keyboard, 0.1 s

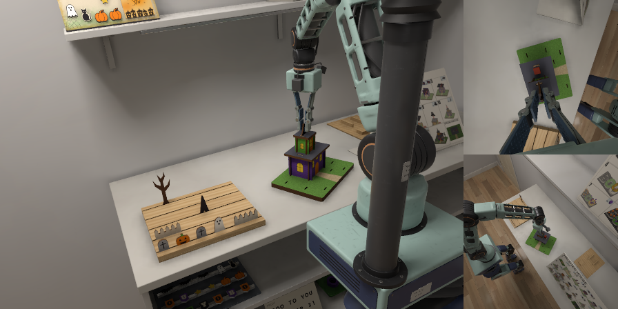R 199 448 1096, 0 100 1, 79 0 -62, 12. Base. Camera 650, -4 44 90, 100 10 0

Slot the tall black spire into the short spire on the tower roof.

> r3 z6
